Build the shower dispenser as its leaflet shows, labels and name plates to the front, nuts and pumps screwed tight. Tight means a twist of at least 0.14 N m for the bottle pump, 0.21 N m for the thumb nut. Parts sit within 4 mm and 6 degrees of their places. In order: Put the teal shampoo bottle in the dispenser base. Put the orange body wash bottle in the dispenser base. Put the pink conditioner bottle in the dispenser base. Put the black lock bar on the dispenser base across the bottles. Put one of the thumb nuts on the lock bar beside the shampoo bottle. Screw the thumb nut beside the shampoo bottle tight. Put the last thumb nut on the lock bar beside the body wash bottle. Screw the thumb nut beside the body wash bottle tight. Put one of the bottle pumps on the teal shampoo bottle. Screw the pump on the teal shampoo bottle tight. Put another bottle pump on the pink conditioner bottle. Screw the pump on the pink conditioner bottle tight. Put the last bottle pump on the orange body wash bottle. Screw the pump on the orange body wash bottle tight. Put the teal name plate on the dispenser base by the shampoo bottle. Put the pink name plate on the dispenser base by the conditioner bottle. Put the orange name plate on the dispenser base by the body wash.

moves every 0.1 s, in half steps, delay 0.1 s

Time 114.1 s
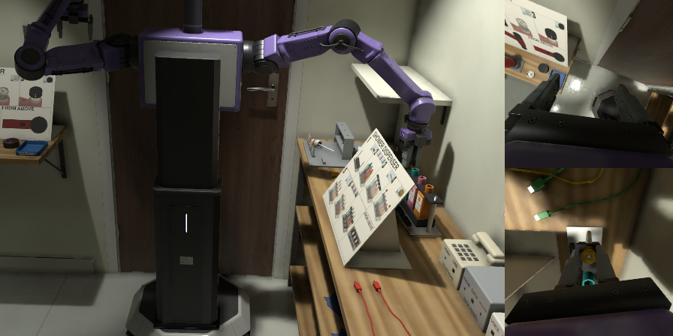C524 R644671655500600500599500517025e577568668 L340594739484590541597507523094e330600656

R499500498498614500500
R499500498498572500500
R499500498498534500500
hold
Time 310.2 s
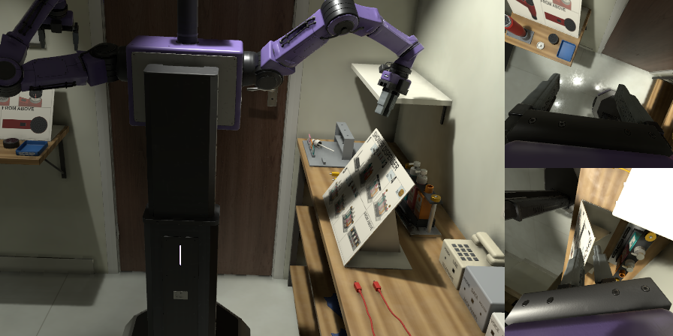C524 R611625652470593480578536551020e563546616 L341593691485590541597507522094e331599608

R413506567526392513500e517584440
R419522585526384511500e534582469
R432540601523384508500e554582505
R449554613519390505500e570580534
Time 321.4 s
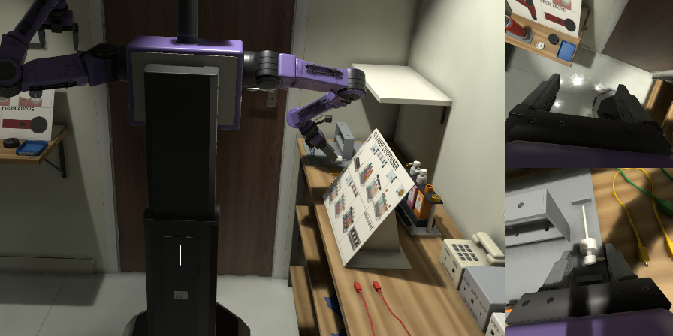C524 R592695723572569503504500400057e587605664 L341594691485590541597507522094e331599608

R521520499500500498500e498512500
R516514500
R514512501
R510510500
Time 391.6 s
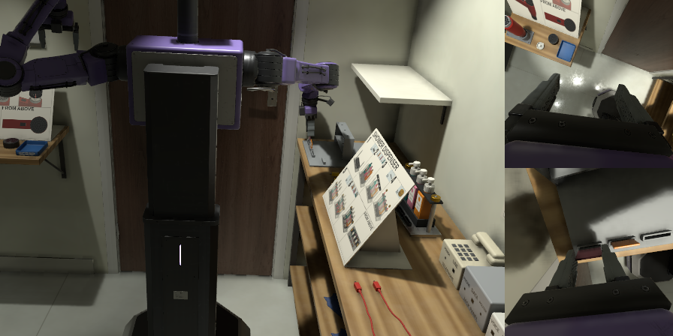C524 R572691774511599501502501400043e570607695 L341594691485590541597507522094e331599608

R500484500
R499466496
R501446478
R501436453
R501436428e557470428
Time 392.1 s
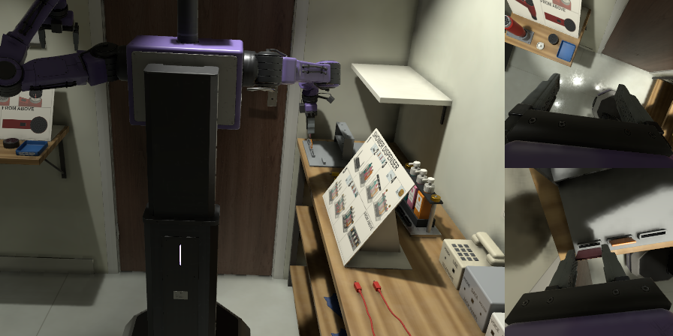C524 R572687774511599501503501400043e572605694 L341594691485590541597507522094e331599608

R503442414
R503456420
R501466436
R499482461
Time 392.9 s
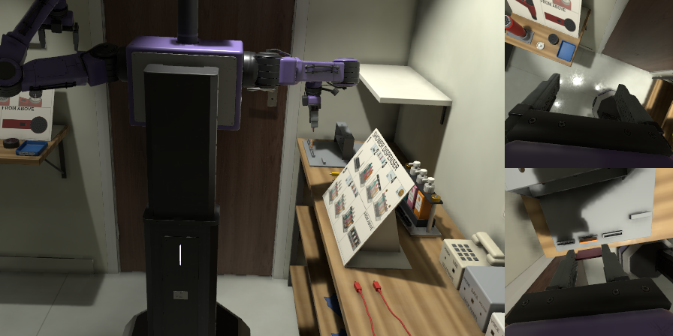C524 R573675757511599501503501400043e583599677 L341594691485590541597507522094e331599608

hold
B496500500
B483500500
B468500500
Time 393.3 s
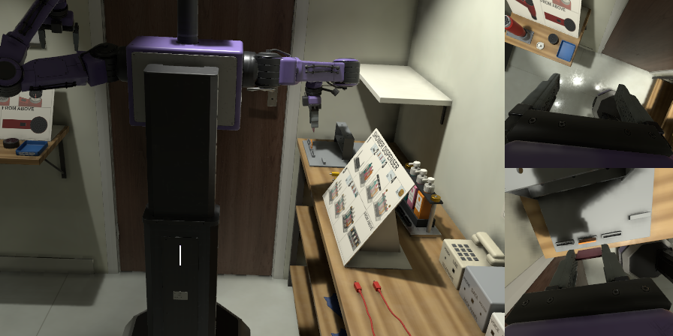C524 R573675756511599500502500400043e583598676 L341594691485590541597507522094e331599608

B458500502
B457500503
B465500503
B480500502
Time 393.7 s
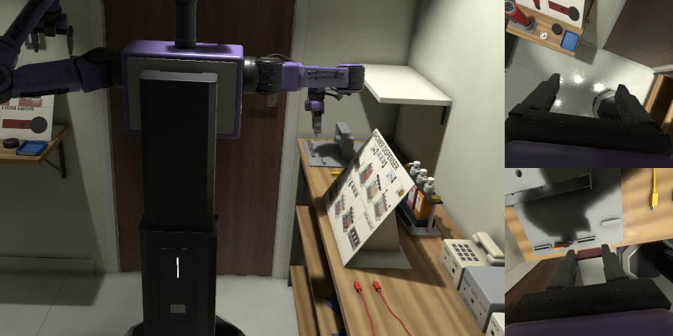C524 R574674737511599501502501400043e584598660 L342593671485590541597507522094e331599592

hold
hold
R500504506
hold
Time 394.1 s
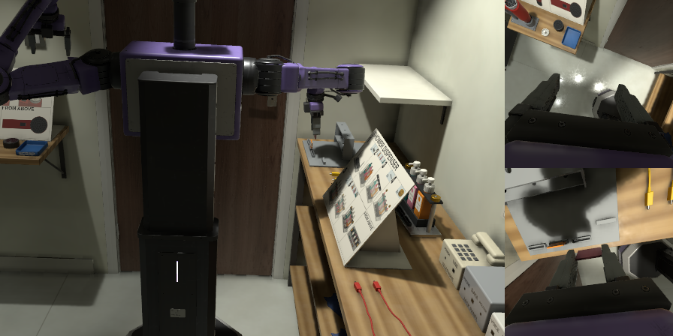C524 R573675737511599500503500400043e583599656 L342594671485590540597507522094e331599586

hold
hold
hold
hold
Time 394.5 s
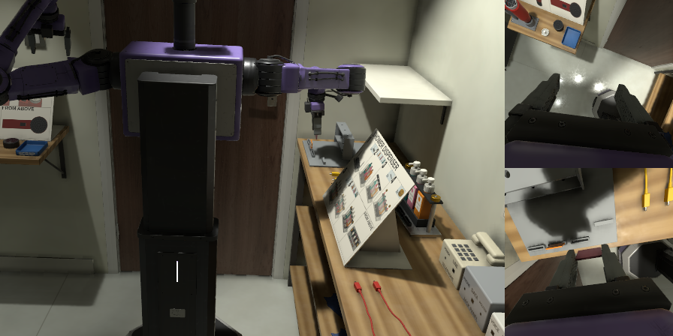C524 R573674735511599501502501400043e584598655 L342593669485590541597507522094e331599587

hold
hold
R501496494
R505490481502500500500
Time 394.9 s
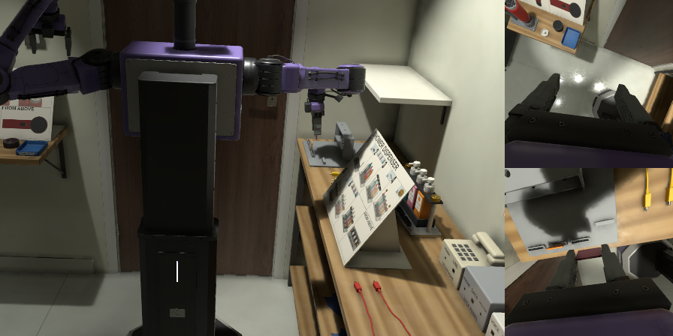C524 R573675735511599501502500400043e584598655 L342594670485590541597507522094e331599587

R511482464503500503500
R518466436
R525450414505498503500
R528436396
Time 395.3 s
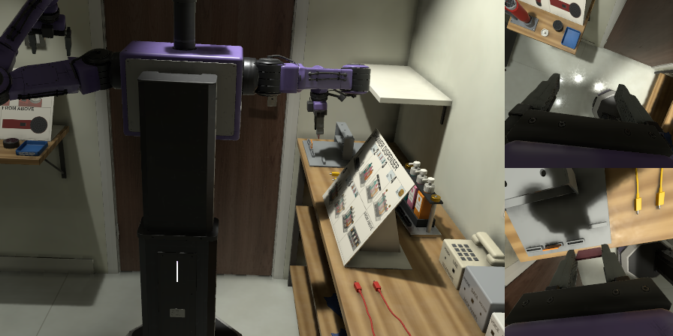C524 R575672730510599502502502400043e586597649 L342594670485590541597507522094e331599587

R530428388502496499500
R532424386501496496500
R536424385499494494500
R543428385498494493500
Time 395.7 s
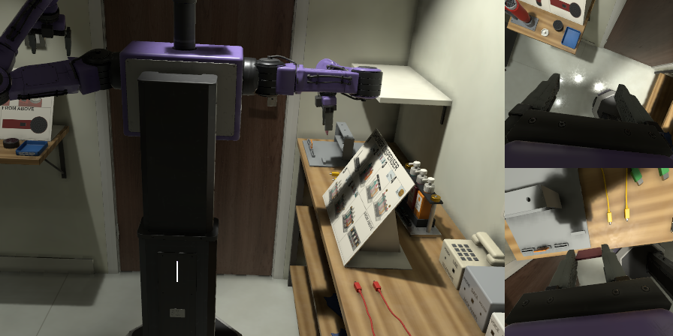C524 R580659711511599506505505400043e590594629 L342594670485590541597507522094e331599587

R547432382496494493500e480488378
R554436379494496492500e471486382
R559440378493496494500
R560442381493498496500
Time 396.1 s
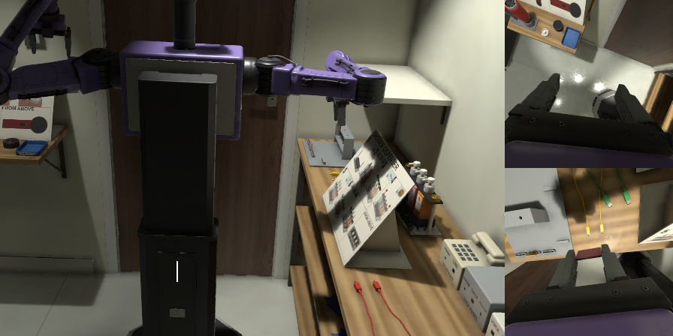C524 R588648692514599505508504400043e588592608 L342594670485590541597507522094e331599587

R560440383493498496500
R558436382
R555432384494500499500
R559430385494502501500
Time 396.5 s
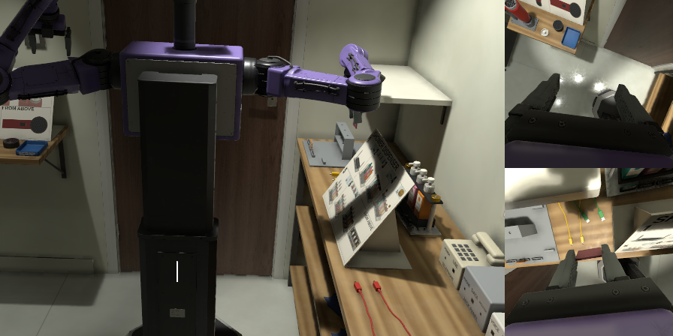C524 R598638673516599503509501400043e581591590 L342594670485590541597507522094e331599587

R566434391
R584454407498502501500
R601482426499500504500
R609522442498500510500
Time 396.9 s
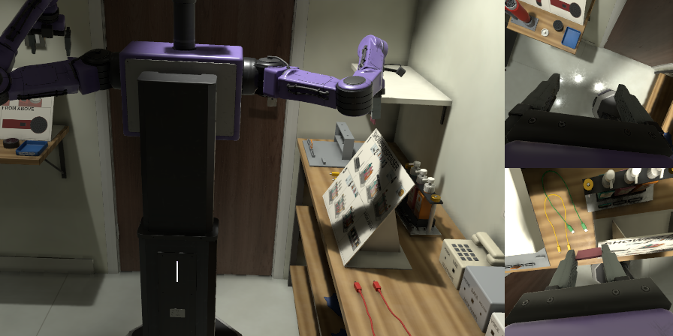C524 R609629656516599501508499400043e573591579 L342594670485590541597507522094e331599587

R607558450495500513500
R591584446492502515500
R575598436491504512500e507546512
R556602423
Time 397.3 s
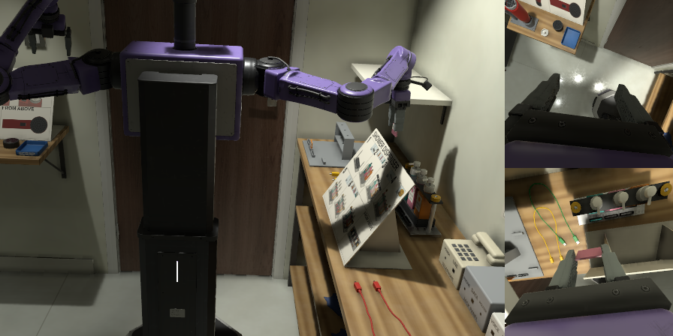C524 R626638647508600498508497400043e574595580 L342594670485590541597507522094e331599587

R542604413
R530598411503500497500
R522588417508500494500
R514570433508500492500e453536464
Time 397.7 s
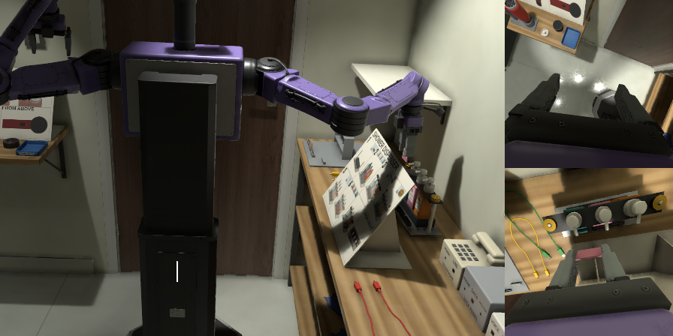C524 R633654634506600497507497400043e571604578 L342594670485590541597507522094e331599587

R508552449508498492500e468456461
R504532468e484428471
R502516482e492436482
hold
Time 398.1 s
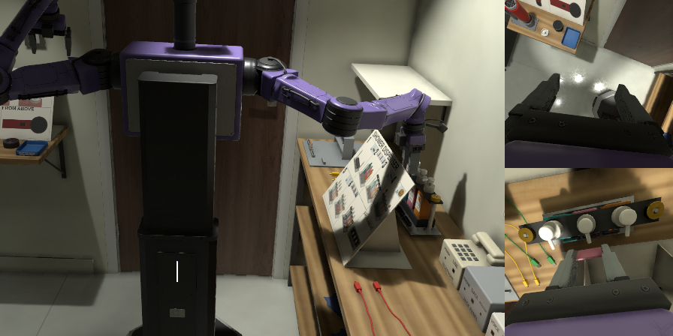C524 R635662626510599501507500400043e565603572 L342594670485590541597507522094e331599587

hold
hold
hold
Re502486500
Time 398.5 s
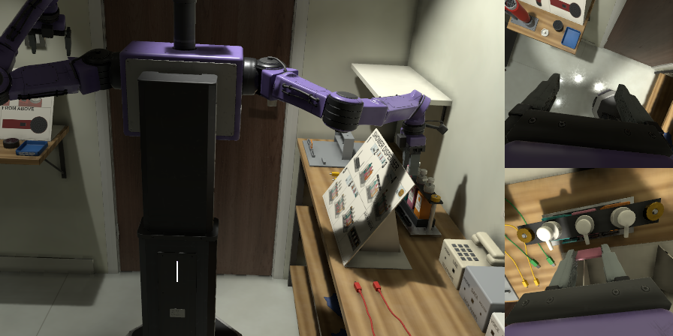C524 R635663625511599502508501400043e565599571 L342594670485590541597507522094e331599587

Re506454501
Re510420509
Re513404515
Re513398524
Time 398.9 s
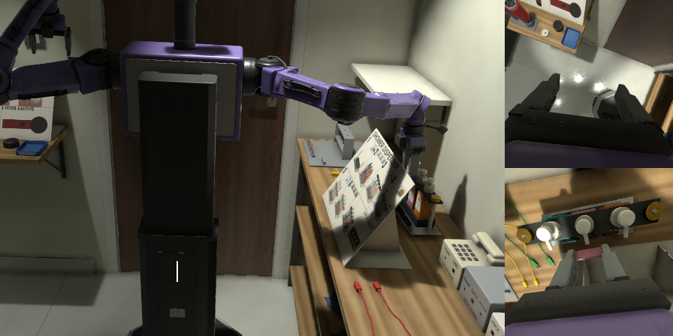C524 R635663625510599501507501400043e566593572 L342594670485590541597507522094e331599587

Re513400532
Re511400540
Re511408546
Re510414552
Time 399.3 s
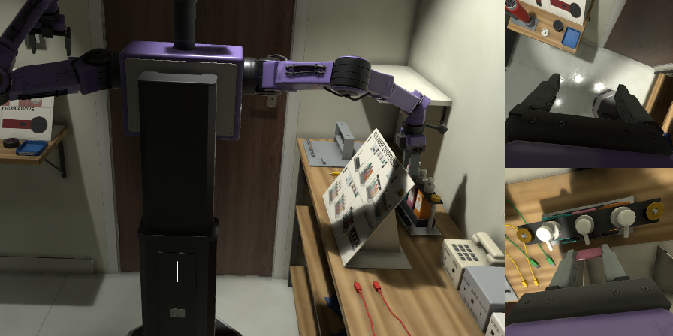C524 R635663625510599501507501400043e568577576 L342594670485590541597507522094e331599587

Re510420558
Re510426562
Re509432566
Re508440568
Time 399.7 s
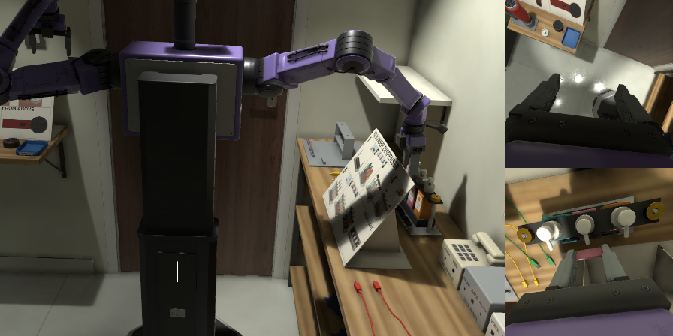C524 R635663625511599501507501400043e570563586 L342594670485590541597507522094e331599587

Re508446570
Re505458557
hold
hold
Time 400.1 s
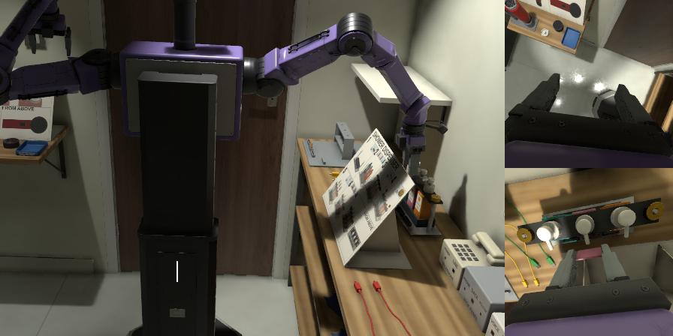C524 R635663625511599501507501400043e571554597 L342594670485590541597507522094e331599587

R499500498
hold
hold
hold
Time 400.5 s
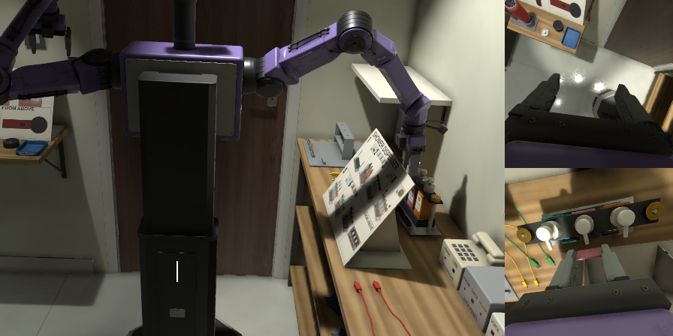C524 R635663625511599502507501400043e571553598 L342594670485590541597507522094e331599587

R494520499
R490540498500502500500
R488562497
R490572498
R492578498
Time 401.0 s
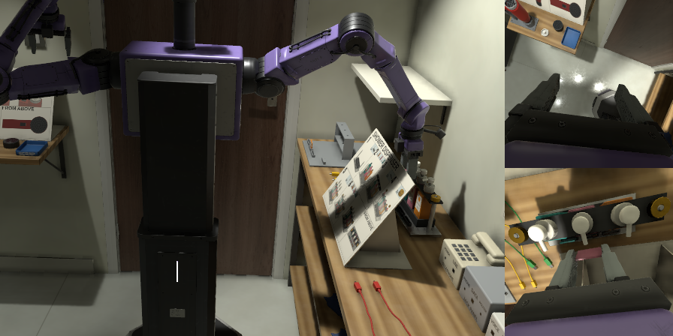C524 R634668625511599501507501400043e573555599 L342594670485590541597507522094e331599587

R496578499
R500574500
R504568501
R504554501
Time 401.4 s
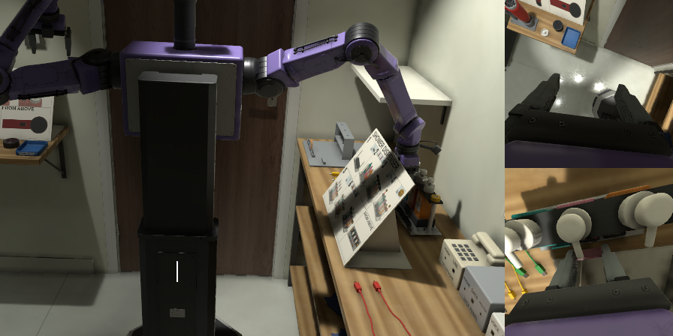C524 R633681624510599501506501400043e578562601 L342594670485590541597507522094e331599587

R506540501
R506532499
R506526499
R504518501
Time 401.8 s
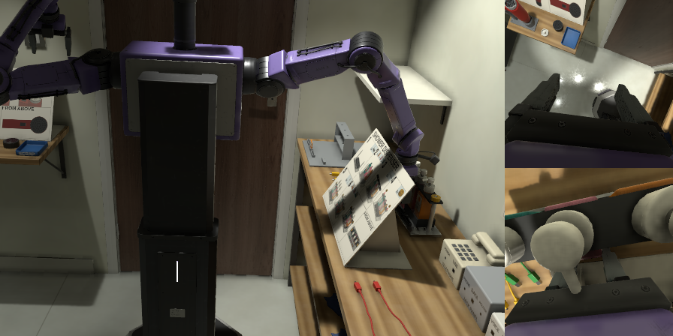C524 R634688625510599501507501400043e581567603 L342594670485590541597507522094e331599587

hold
hold
hold
hold
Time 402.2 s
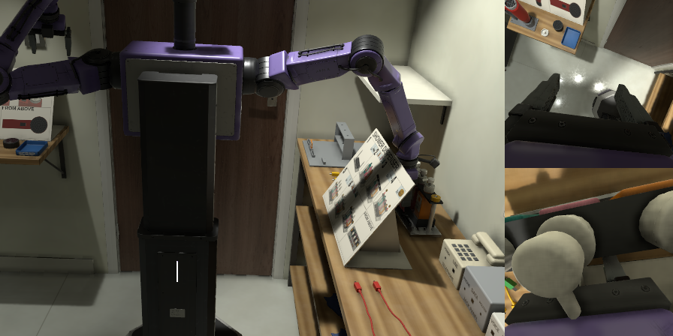C524 R634691625511599501506501400043e582569604 L342594670485590541597507522094e331599587

hold
R500502500
R500506500
R500512500
R500516500
R500518500
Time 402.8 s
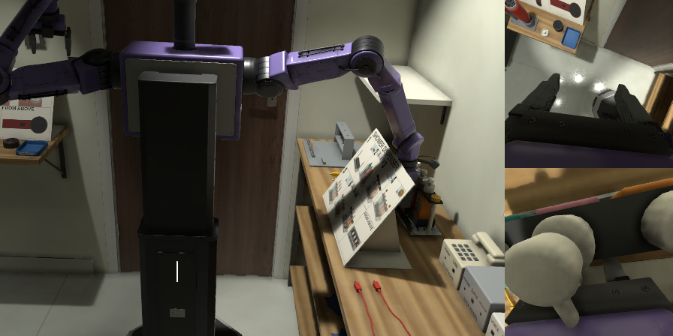C524 R634692625511599501506501400043e583570604 L342594670485590541597507522094e331599587

R500518500
R500516500
R500510500
hold
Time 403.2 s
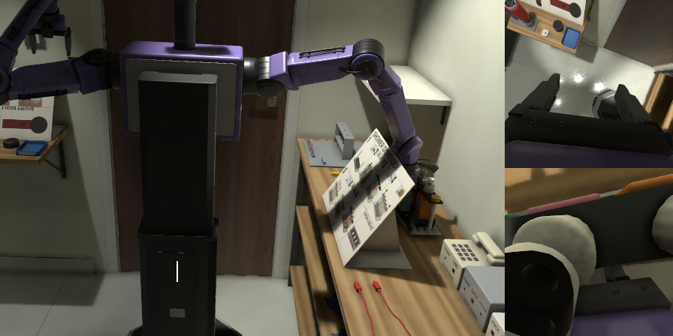C524 R634695625511599501506501400043e584572605 L342594670485590541597507522094e331599587

R500502500
hold
hold
hold
R500502500500500500514
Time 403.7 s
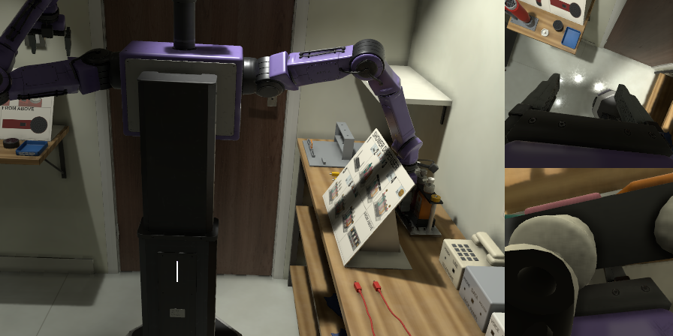C524 R634695625511599501506501400043e584572605 L342594670485590541597507522094e331599587

R500500500500500500508e501496506
hold
hold
R500492500
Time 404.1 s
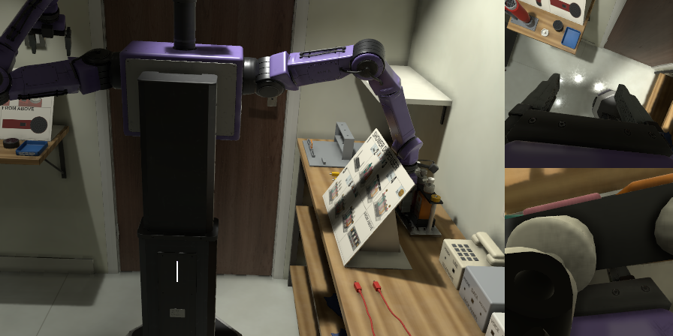C524 R634695625511599501506501400051e584572606 L342594670485590541597507522094e331599587

R498478500
R496460499
R492442498
R492422498
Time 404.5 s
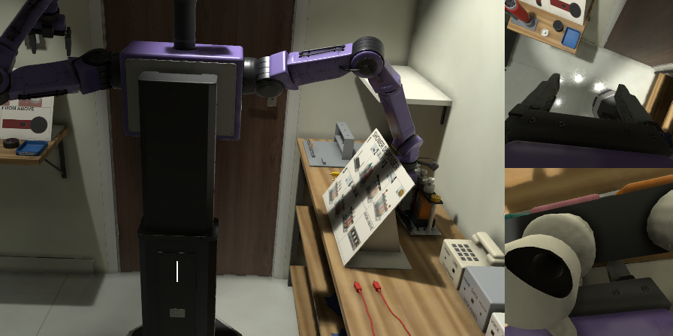C524 R634692625511599501506501400051e583570605 L342594670485590541597507522094e331599587

R494404499
R495390503
R494378509497500503500e450430484
R487372519494502509505e453432499
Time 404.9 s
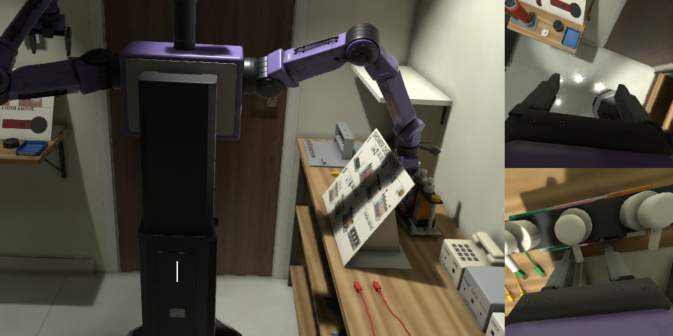C524 R633678625511599501506501400051e577560601 L342594670485590541597507522094e331599587

R478372538488504516500e461436517
R470376554487504518500e463440524
R464378563490502514500e461444523
R462390561
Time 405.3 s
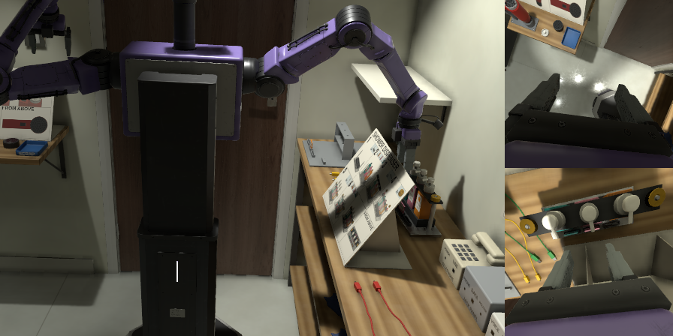C524 R630657629506600496505496400056e570549602 L342594670485590541597507522094e331599587

R462410555499500504500e466484469
R464430547502500500500e483530420
R467440541e495562396
R455446549503500495500e501580395
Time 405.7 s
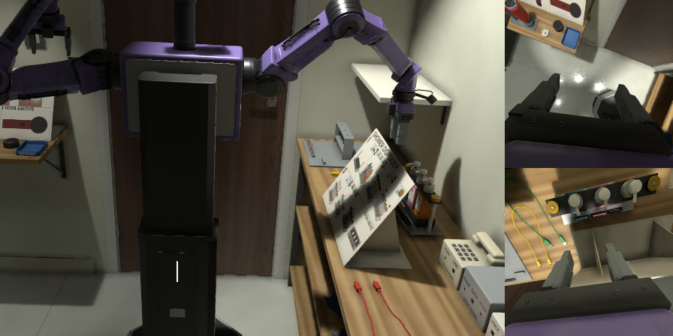C524 R624642639502600494505494400056e564544599 L342594670485590541597507522094e331599587

R437452563504498491500e502580414
R415466578505498489500e507574436
R402484587505498487500e518570461
R399506593505498489500e534570486
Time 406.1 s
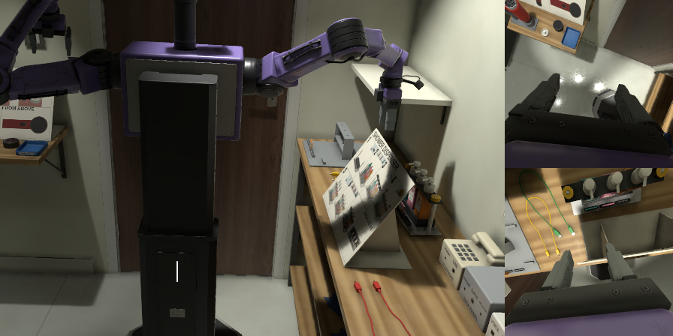C524 R614634648506600497506496400056e564557584 L342593670485590541597507522094e331599587

R402524597505498489500e544556513
R413538602
R424548609503500495500
R435554614504500499500
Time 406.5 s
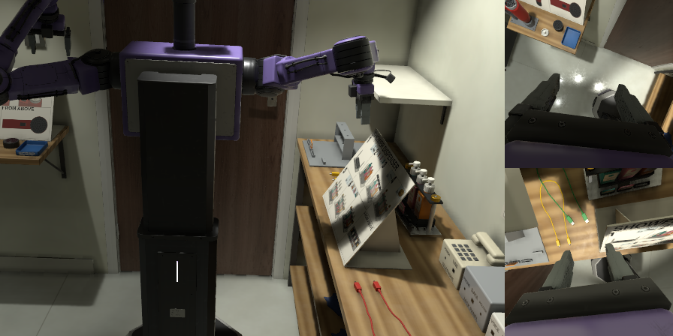C524 R598636664513599499506498400056e570566584 L342594670485590541597507522094e331599587

R444560618
R454562621503500503500
R464566623503502503500
R472568623
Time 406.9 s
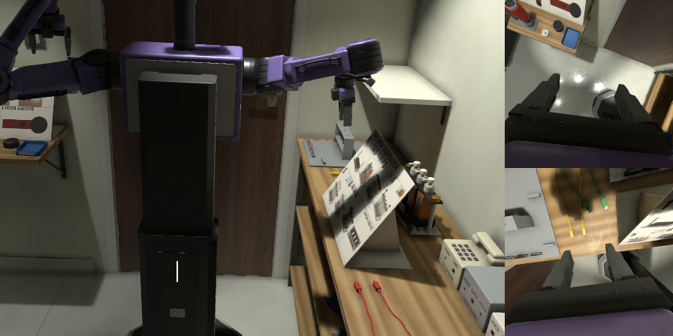C524 R589645682514599500506499400056e582570601 L342594670485590541597507522094e331599587

R478570624501502502500
R480570625
R480572625500502500500
R478570624
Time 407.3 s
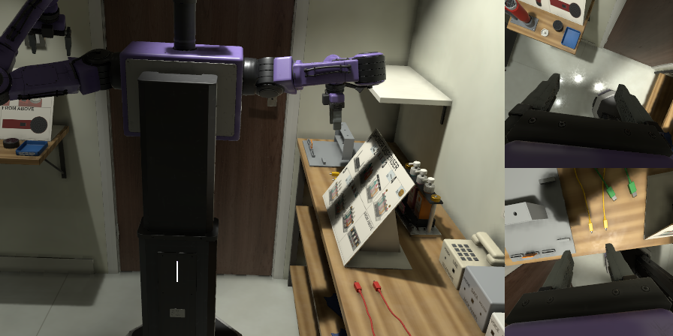C524 R584656703512599500505500400056e589583621 L342594670485590541597507522094e331599587

R478568624
R473566625
R470562624e459594616
R465560625
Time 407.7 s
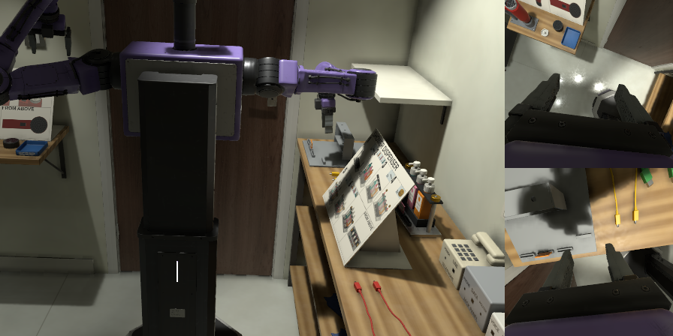C524 R581668723512599500504499400056e588600641 L342594670485590541597507522094e331599587

R465560625
R469560620
R473558611502500500500
R480550592502502500500
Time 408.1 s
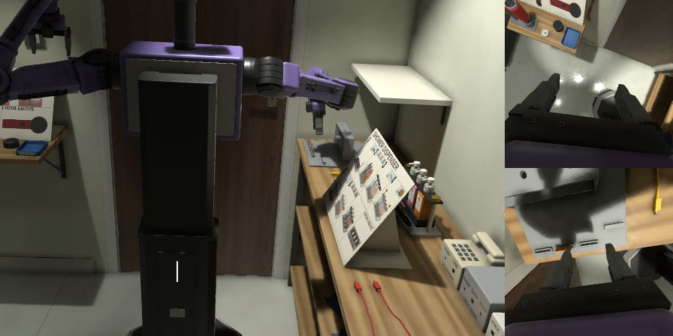C524 R575677743512599499504499400056e578613661 L342594670485590541597507522094e331599587

R487542571e434528566
R493528546
hold
hold
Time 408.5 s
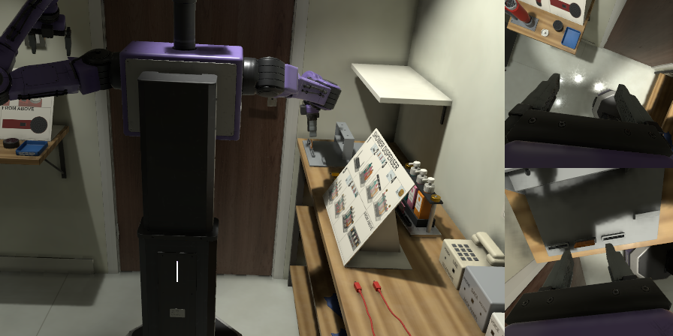C524 R571685757511599499503499400056e567618674 L342594670485590541597507522094e331599587

hold
hold
hold
hold
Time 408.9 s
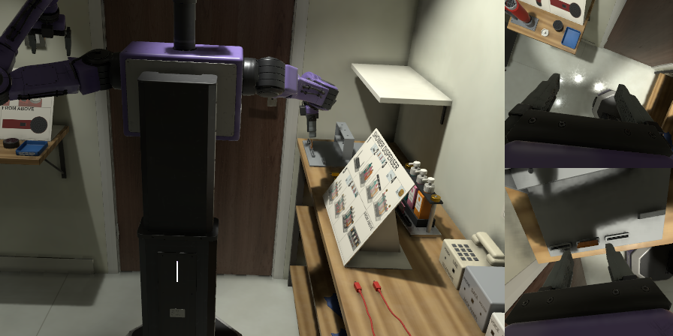C524 R572685757511599500503500400056e566618674 L342594670485590541597507522094e331599587

R501518502500502500496
R503534503
R503544503
R503544503
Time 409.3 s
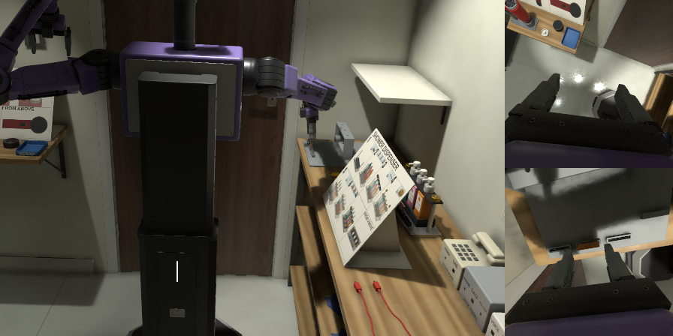C524 R572689758511599500503500400052e565619675 L342594670485590541597507522094e331599587

R504536501
R504526501502500500500
R502520500
R502518499
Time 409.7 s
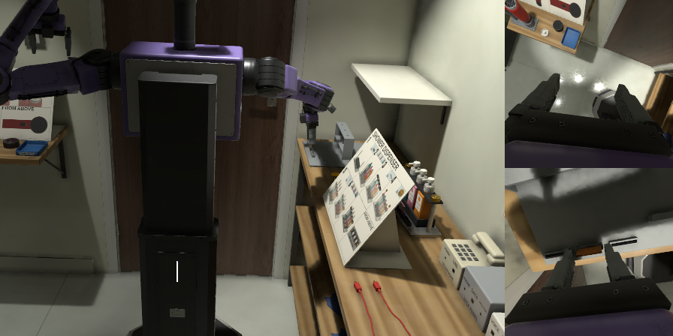C524 R572694758511599500502500400052e562620676 L342594670485590541597507522094e331599587

hold
hold
hold
hold
